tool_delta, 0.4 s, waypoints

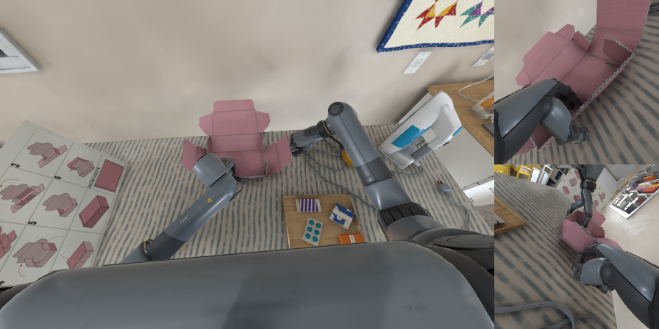R 196 617 420, -14 99 1, -99 -14 -7, 0, tips 35 77 95, 29 108 122, 6 40 65, -13 38 59. L -71 624 309, -1 99 -14, -12 -14 -98, 48, tips 17 -15 123, 26 -79 124, 6 -79 124, -15 -79 121. Base. Head -5 59. Camera 1552, 0 86 51, 100 0 0

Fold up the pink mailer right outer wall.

R499525491500500500500t501500500i500503498m500500501r500500500 L498504514495499500499t500499500i500504500m500499500r500500500 B500500500 E500499
